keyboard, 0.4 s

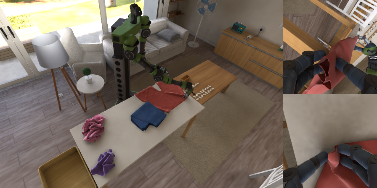R 620 1342 1176, 0 100 -1, -78 -1 -62, 16, tips 0 -11 146, 12 21 146, -12 24 146. L 429 1388 1550, 34 29 -90, 53 -85 -7, 14, tips 0 16 146, 12 -15 147, -12 -15 147. Base. Camera 2140, 4 75 66, 100 -5 0

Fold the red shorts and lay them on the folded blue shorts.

R> x6 thumb 0 6 0 L> x14 thumb 0 -7 -1 index 0 7 -1 middle 0 7 -1
